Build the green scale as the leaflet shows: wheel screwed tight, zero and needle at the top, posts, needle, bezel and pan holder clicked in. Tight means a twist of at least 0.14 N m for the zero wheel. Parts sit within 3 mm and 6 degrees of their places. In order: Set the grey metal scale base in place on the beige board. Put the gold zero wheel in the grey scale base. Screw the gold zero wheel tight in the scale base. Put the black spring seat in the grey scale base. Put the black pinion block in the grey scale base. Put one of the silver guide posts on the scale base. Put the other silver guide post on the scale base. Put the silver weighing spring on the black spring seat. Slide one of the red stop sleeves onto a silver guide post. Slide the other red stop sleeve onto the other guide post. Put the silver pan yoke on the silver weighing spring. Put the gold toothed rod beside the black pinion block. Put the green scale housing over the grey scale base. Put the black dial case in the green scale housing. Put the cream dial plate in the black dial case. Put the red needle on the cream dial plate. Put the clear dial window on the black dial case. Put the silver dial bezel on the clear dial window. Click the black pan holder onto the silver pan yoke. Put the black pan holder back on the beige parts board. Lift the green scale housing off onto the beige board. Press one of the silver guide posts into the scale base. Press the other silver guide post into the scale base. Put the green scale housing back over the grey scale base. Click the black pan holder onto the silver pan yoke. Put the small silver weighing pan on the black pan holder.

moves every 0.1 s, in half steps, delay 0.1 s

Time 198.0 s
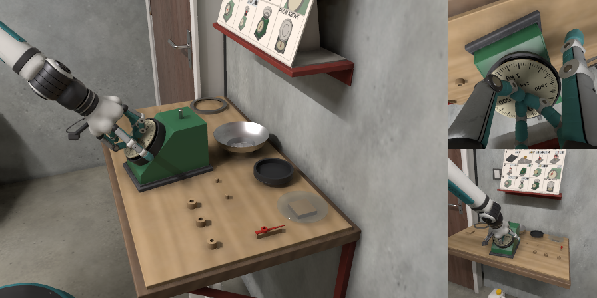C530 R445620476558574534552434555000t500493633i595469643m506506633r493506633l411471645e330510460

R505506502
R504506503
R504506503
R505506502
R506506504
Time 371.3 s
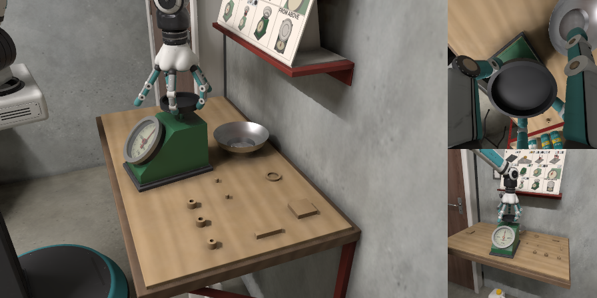C530 R472600490500600500547500412096t500441646i596468642m533545647r469544647l400468640e381494506

Rm500501500r500501500
Rt500499500m500500499
Rm501500500r499501500
Rt500495500i501500499m503504500r497504500l499500499
R498496501t500492500i508497494m505507500r493508500l494498495
R498486501i512496491m505508500r493509500l495498496
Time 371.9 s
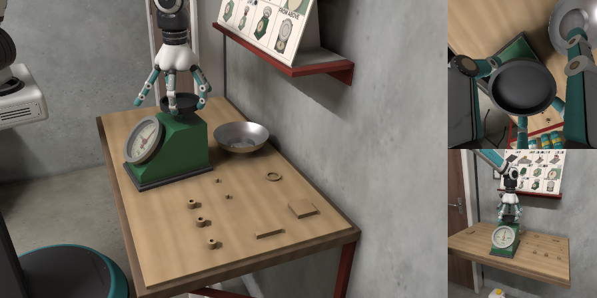C530 R472600490500600500547500412102t500438647i596469642m535547647r467546647l400468640e381494506

R497474504i511497492l488496490
R497470504498500501500t500499500i509497492
R498474501t500501500i506498495l492497494
R498484501i504499496
Ri503499498l496499497
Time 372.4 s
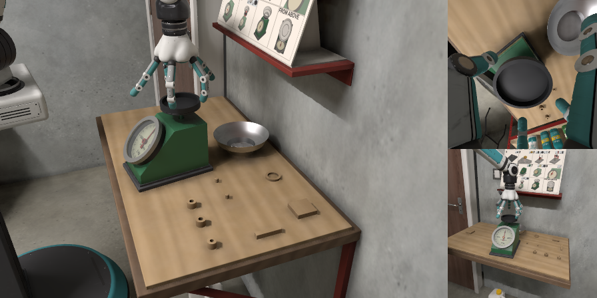C530 R471595491500600500547500412120t500431647i610464632m540555647r460555647l392465634e379493506

Rl496499496
Ri502499498l497499497
Rt500502500i501500499m499499500r500499500
Rt500505500m497496500r502496500
Rt500508500m495493500r504494500
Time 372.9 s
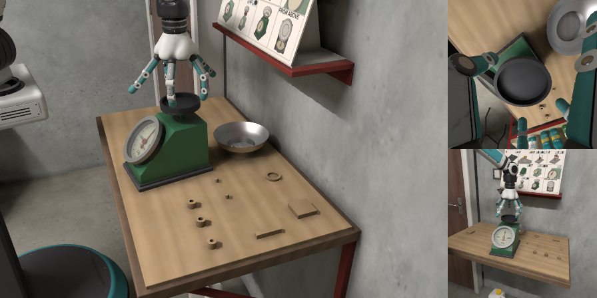C530 R471594491500600500547500412118t500433646i613463629m539555647r460555647l390464632e379493507

Rt500510500m494491500r506492500
Rt500508500m494491500r507491500
Rt500506500m493491500r507491500
Rt500504500m497496500r506492500
Rt500504500m497496500r503496500
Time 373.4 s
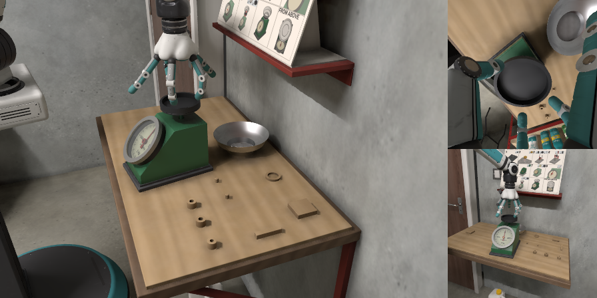C530 R471594491500600500547500412091t500445647i613464629m531543647r469543647l390464632e379493507

Rt500505500m498497500r502497500
Rt500505500
Ri499500500m498497499r503496499l498499498
Rt500501500i500500499m500499500r500499500l497499497
Rt500501500i501500499l496499496
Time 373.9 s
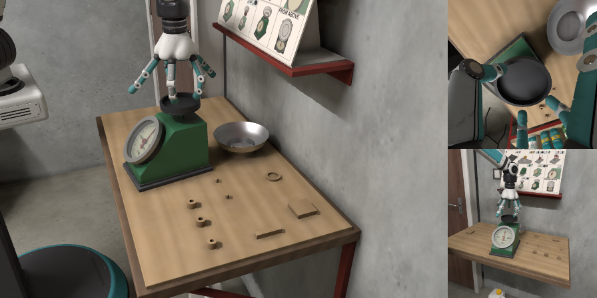C530 R471594491500600500547500412080t500451647i612464630m528539646r472538647l390464632e379493507

Rr499501500
Ri500500501
Ri500500501
hold
hold
hold
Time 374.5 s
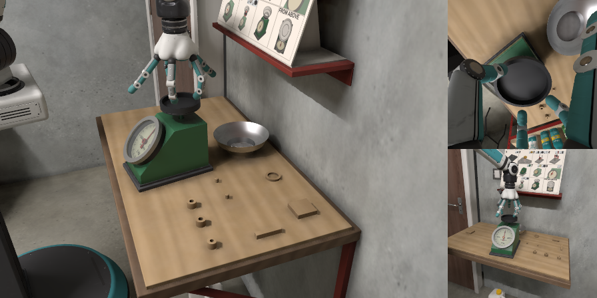C530 R471594491500600500547500412080t500452647i613464629m529539647r471539647l389464631e379493507

hold
Ri502499498
R497506499
R498514501
R500514500i500500499
R500508500
R497506499
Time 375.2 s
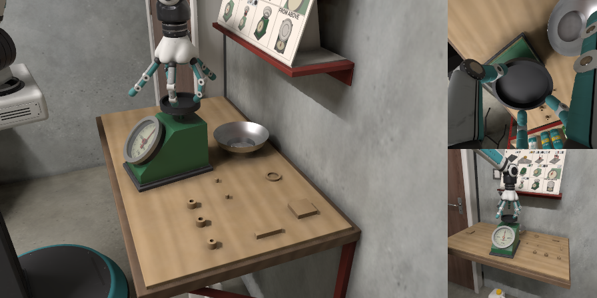C530 R472596491500600500547500412080t500452647i613463629m529539647r471539647l389464631e380493506

R497506499
R497506499i500500501
R497506499
R497506499i500500501
R497508499m499501500r500501500
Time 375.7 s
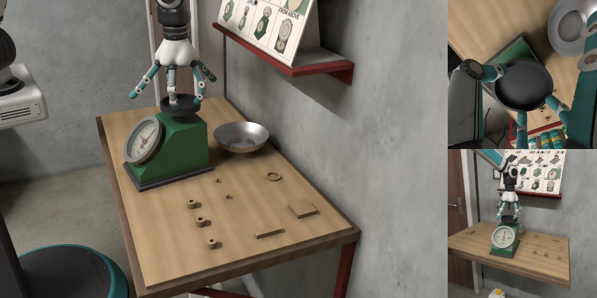C530 R472598491500600500547500412080t500452647i613463629m529539647r472539647l389464631e380493506

R497510499
R497510499t500499500i501500499
R497512499
R497514499
Ri502499498
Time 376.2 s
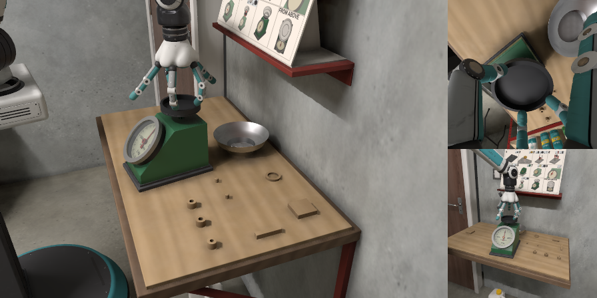C530 R472599491500600500547500412081t500452646i611464631m529539647r471539646l389464631e380493506

Rt500499501
Rr500501501
hold
hold
R497496499e504490498
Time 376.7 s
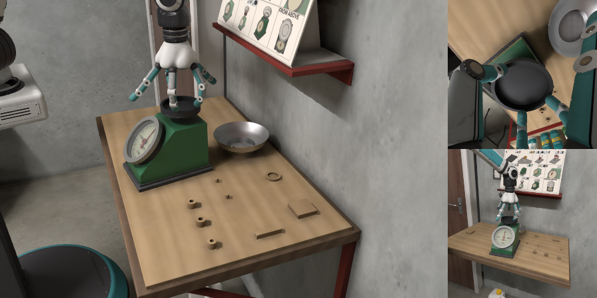C530 R472599491500600500547500412081t500452647i613463629m529539646r471539647l389464631e381494506

R497480499e504474498
R497462499e502462499
R497454499t500501500e500458500
R497458499m500499500e502458499
R497470499e504468498
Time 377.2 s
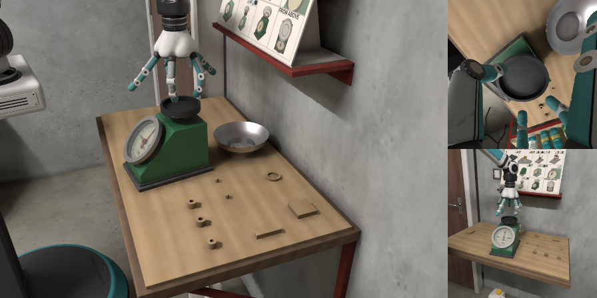C530 R472591491500600500547500412082t500451647i613463629m528540647r471540647l389464631e381486506

hold
hold
R498498501
hold
hold
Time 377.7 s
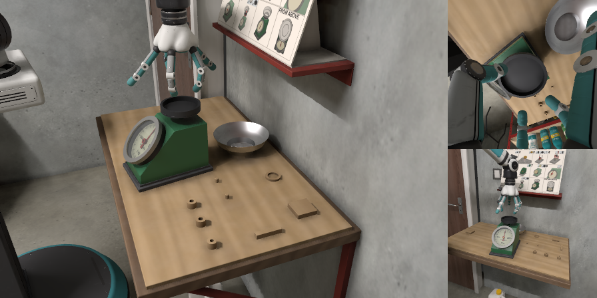C530 R472589491500600500547500412081t500452647i613463629m528539647r471540647l389464631e381482506

Rt500498500m501501500r499501500
Rt500485501m509512501r492511501
Rt500462498m524532498r478530498l498499497
Rt500444487i499500500m535547488r466547487
Rt500450481m532544481r468543481l497499496
Rt500469483i500500499m520528482r479529482l497499497
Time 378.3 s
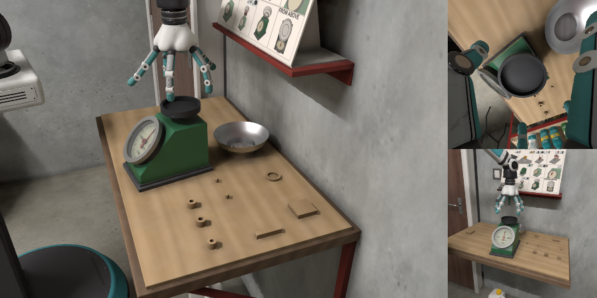C530 R472589491500600500547500412158t500405642i612464630m556576643r445575643l390465632e381482506

Rt500486490i503499496l497499496
hold
hold
Rt500498497
R493498512502500499500t500505503i499500499m498497502r502497502l500500498
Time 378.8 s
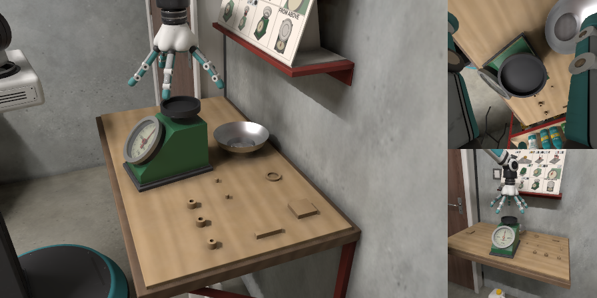C530 R472589491500600500547500412158t500383628i609464632m569595630r431595629l391465633e381482506

R486494534501504497500i498501500m497495503r503495503l502500499
R477496562502508495500m497495503r503495503
R469502587503512492500t500505504m497496502r503495503l501500499
R466510599506516490500t500504504i497501501m498498501l504501502
R468516603508518489500i496501502
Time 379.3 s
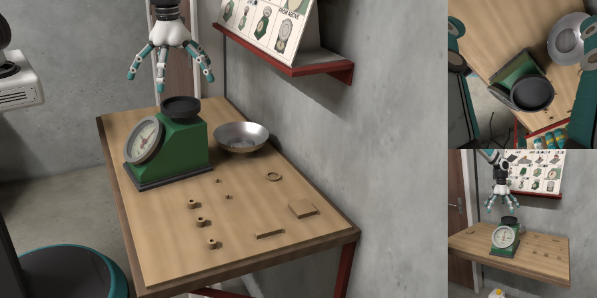C530 R467589506505600501541499409158t500390632i607465633m564587634r436588634l394465633e375480510

R476528601511520490500t500500499i499500500m499499501r502498502l502501501
R487542596511520490500t500504502i495502503m496495504r505494504l507503504
R507558581513520491500t500501501i499501501m501501500r501500500l500501500
R526574565513518491500t500500501m501502499r499502499
R543584546512514492500
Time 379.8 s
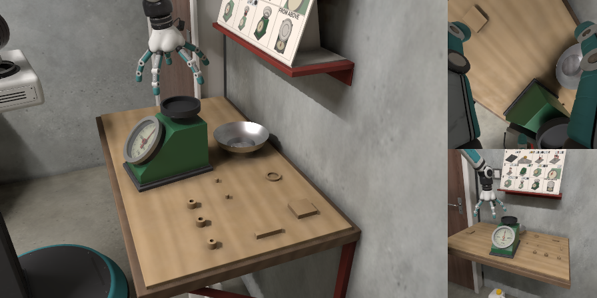C530 R465601532515599509523505403158t500393635i602467635m562585636r439585636l399468636e373479516

R553588530510512493500
R558588518510510493500
R557588512508508494500
R549578505506506495500
R537560502504504494500
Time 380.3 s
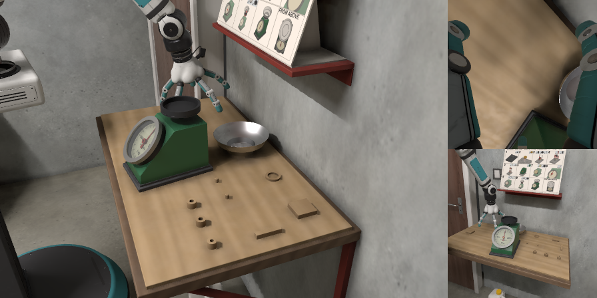C530 R479625540520597514514512402158t500392635i603467635m563587635r437588635l397467635e394490520

R521536498
R508514498
hold
R499498498
hold
R501510497
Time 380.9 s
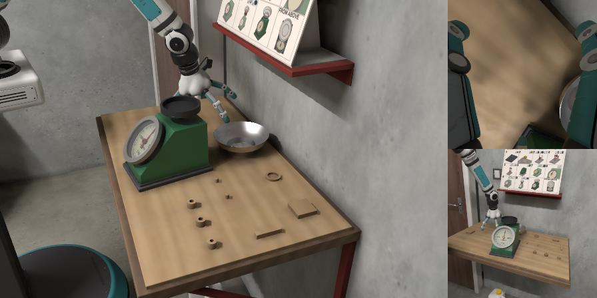C530 R484632540523596515513512402158t500392635i603467635m563587635r437588635l397467635e401496521

R502532495
R499540498
R491532504
R481518512502500499500
R474506520
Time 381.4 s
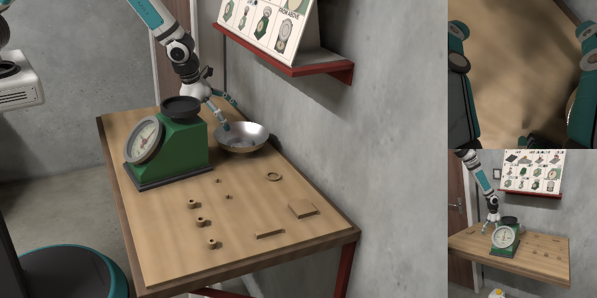C530 R483639540523596515513512402158t500392635i603467635m563587635r437588635l397467635e405500521

R466498526
R458498532
R453498536
R453498536
R453498536
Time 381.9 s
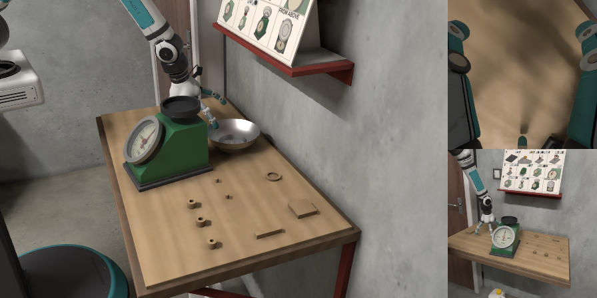C530 R474640548523596516513513402158t500392635i603467635m563588635r437588635l397467635e401497525

R453498536
R452498535
R452498535
R453498536
R455500536
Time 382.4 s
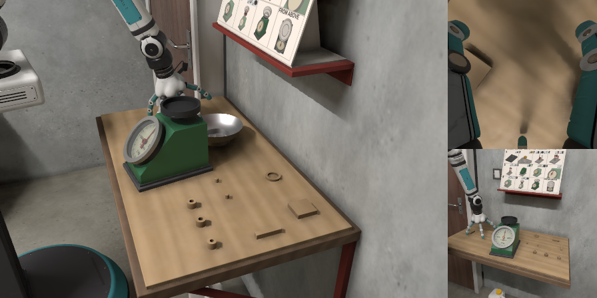C530 R462640558523596516513513402158t500392635i603467635m564588634r437588635l397467635e396493531

R455498536m500499500
R453498536
R455498536
R456498533
R463498529
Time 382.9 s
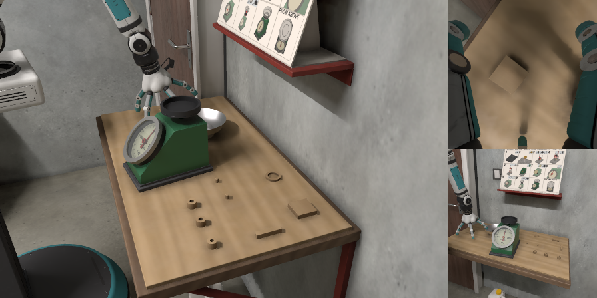C530 R449640568523596516513513402158t500392635i603467635m564587635r437588635l397467635e390491536

R470498521
R481490512
R495476503m500501500
R503464496
R502456495
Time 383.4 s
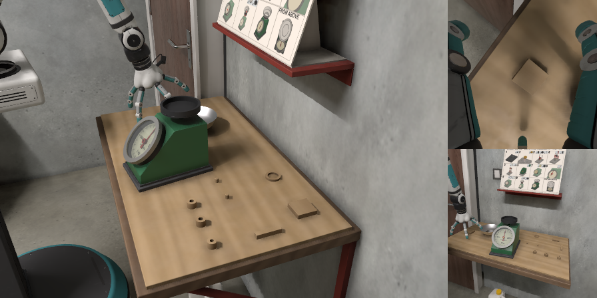C530 R443638573523596516513513402158t500392635i603467635m563587635r437588635l397467635e385489538

R500464496
R501482497
hold
hold
R499498498
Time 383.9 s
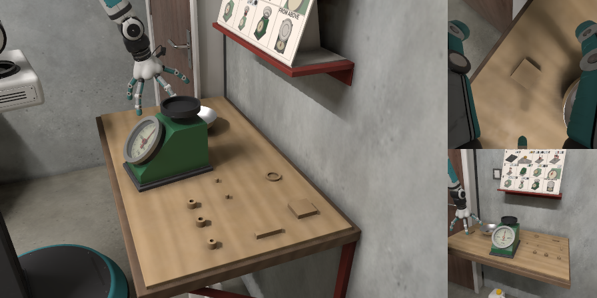C530 R444631573523596516513513402158t500392635i603467635m564588635r437588635l397467635e381485535

hold
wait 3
R515492481497502504500t500496497i504498498m502503498r498503498l496498498
R531486463494504505500
R550486444492502511500t500497497i503499498m502503498r498503498
R566488434489498514500
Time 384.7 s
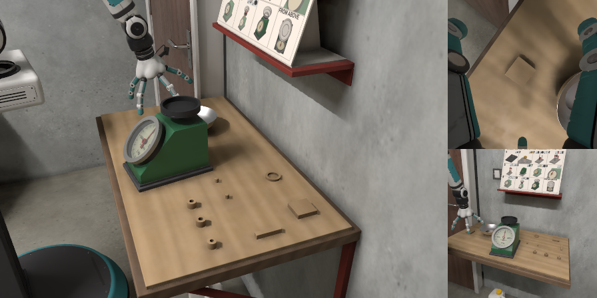C530 R447630569521597513511511401158t500389633i606465633m565590633r435590634l394466633e382485533

R574490428486492518500
R574492428486490520500
R569492428486494518500
R564494431491498513500
R551500446495500507500
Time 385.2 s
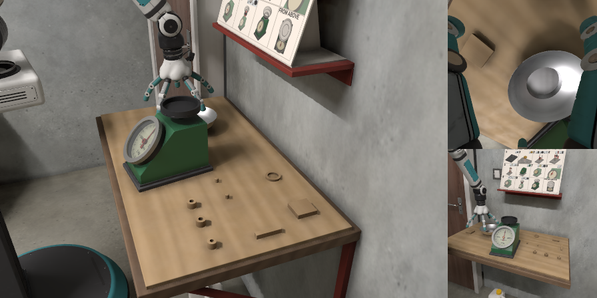C530 R465628550504600503516502401158t500388631i607466633m566591632r434591633l393465632e394492528

R535504463496500504500
R515502481
hold
hold
hold
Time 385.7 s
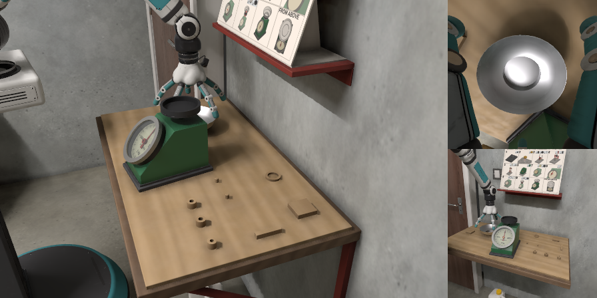C530 R473628541499600500516500401158t500388631i607466633m566591632r434591633l393465632e400496525

hold
hold
R500500500
hold
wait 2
R496514502
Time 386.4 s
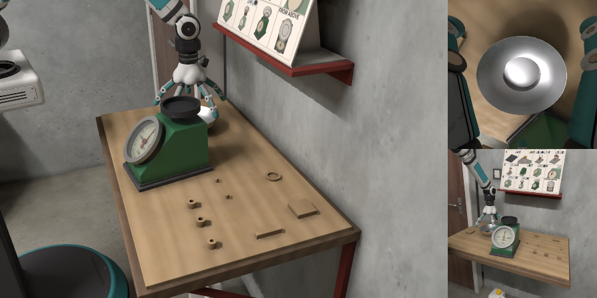C530 R473628542500600500516500401158t500388631i607466633m566591632r434591633l393465632e401496525

R496528502
R496532502
R500528500
R499516498
hold
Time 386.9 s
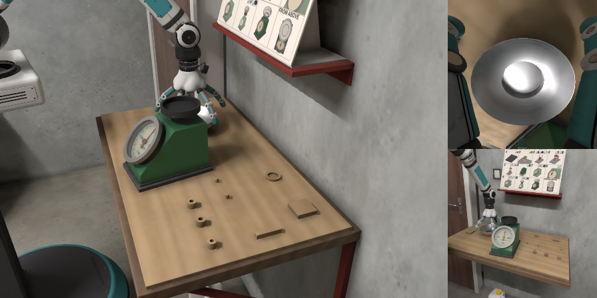C530 R473635542500600500516500401158t500388631i607466633m566591632r434591633l393465632e404499526

hold
hold
R499500498t500502502i499500501m499499501r501499501l501501501
R499502498t500505505i495501503m497496503r503496503l505502503
Rt500505504i496501502
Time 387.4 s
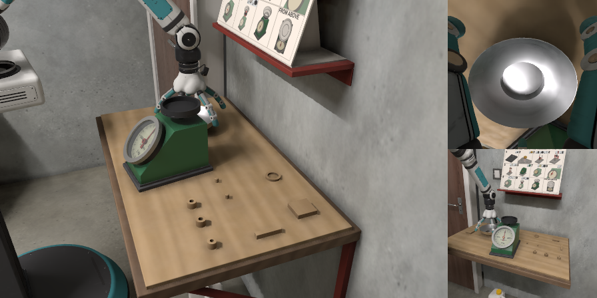C530 R473636542500600500516500401158t500389632i607466633m566591633r435591633l394466633e404500526

Rt500506504m498496502
Rt500506504i497501502m498497503r502497502l504501503
Rt500504503i496501503m498496503r502497502l505501504
Rt500503502m497496504r503495504l505502504
Rt500503502i495502504m496495504l506502504
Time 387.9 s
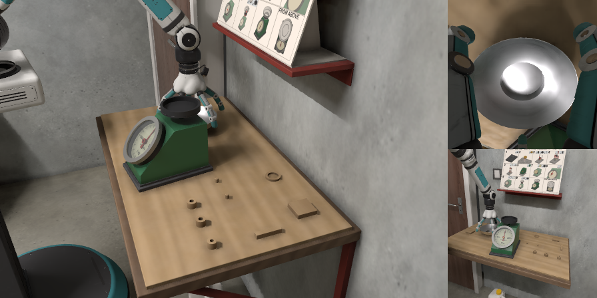C530 R473636542500600500516500401158t500397639i600467637m562585637r438585637l401468638e404500526

Rt500503502i495502504m496495504r502496503l506502504
Rt500503503i495502504m497496504r503496504l505502504
Rt500503502i494502504m497496503l504501503
Rt500503502i494502504m497496503r503496503l505501503
Rt500504503i494502504m496495504r504495504l506502504
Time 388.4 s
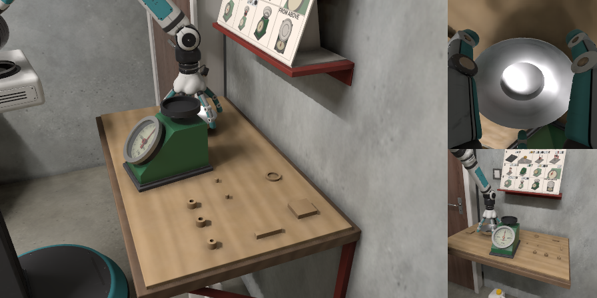C530 R473636542500600500516500401158t500402642i593470642m557579643r442580642l408470643e404500526

Ri494502503m497496503r504495503l506502503
Rt500504502i494502503m497496503r503496503l506502502
Rt500505502i494502502m496494501r503495502l507502501
Rt500504502m496495501r503496502l504501501
Rt500503501i495501500m497496500l505502500
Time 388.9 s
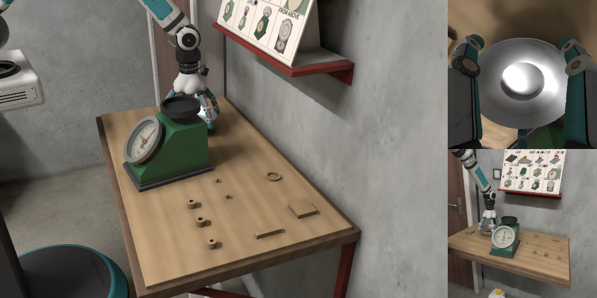C530 R473636542500600500516500401158t500408645i585473647m552571647r447573646l417473646e404500526

Rt500503501i499500500m501501500r503496500l500501500
Rt500504500i501500500r503496500
Rt500504500r500501500
Ri498501501m499499501r501499501l502500501
Rt500503501i492503502m495494502r505493502l508502502
Rt500506503i487504504m492488504r508488504l513504504
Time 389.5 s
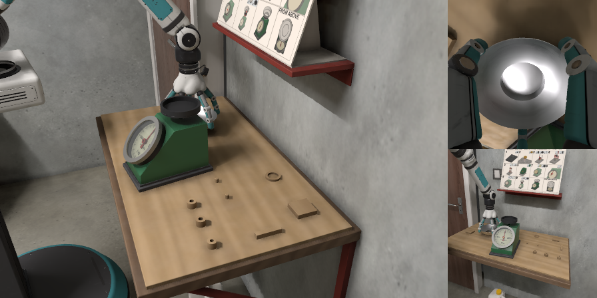C530 R473636542500600500516500401158t500413646i583473647m552572647r449570647l418474647e404500526

Rt500509503i484505504m490486504r510487503l515505503
Rt500510503i485505504m491488504
Rl514505503
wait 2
R496472497t500508502i487505503m492489503r508490503l512504503
R492444493t500507502i488504503m493491503r507491503l511504503
R485418483501500497500t500506502i490504503m494492503r506492503l510503503
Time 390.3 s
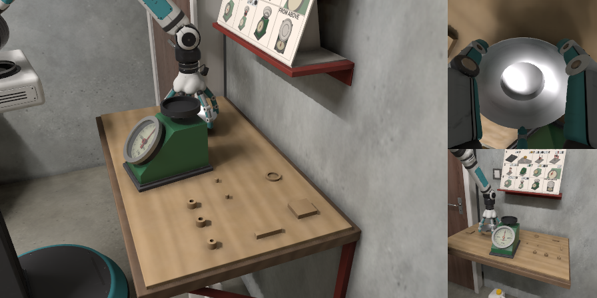C530 R473634542500600500516500401155t500414647i582473647m551570647r450569647l420474647e403499526

R478404473t500505502l509503503
R474398466i491503503m495493503r506493503
R476400461500498500500l508503503
R481402456l508503502
R485404452i492503502r505493502
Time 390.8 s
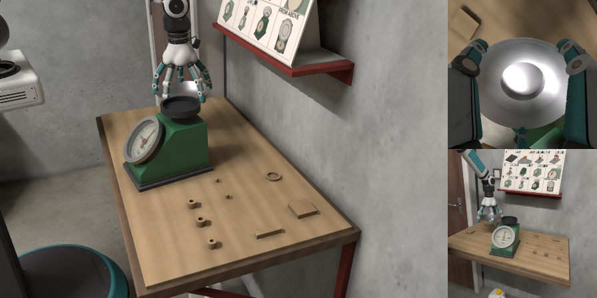C530 R468609535502600501516500401156t500413647i583473647m552570647r450569647l419474647e387485520

R493408445t500505501m495493502
R500414437498498501500l507502502
R507428423i492503503m495494502r505494502
R511446410499498503500
R515470399
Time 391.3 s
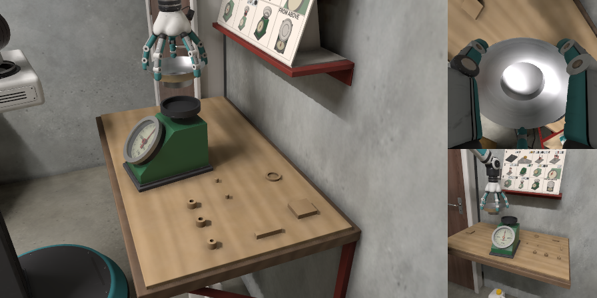C530 R467586519502600500517500402156t500413647i583473646m551570647r450569647l419474647e374479514

R518490395501500502500
R516506405501500502500
R513514422
R509520451
R502522477498500501500
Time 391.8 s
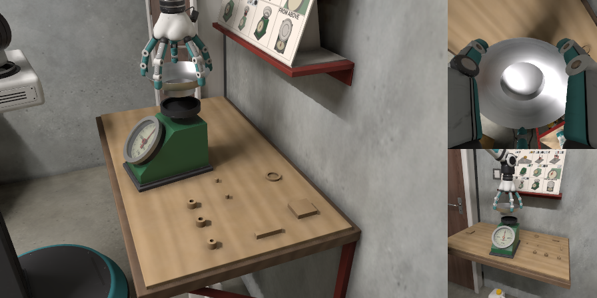C530 R471584494500600502518502402156t500414647i583473647m551570647r450569647l419474647e379481507

R498514492
hold
hold
hold
hold
R498500501
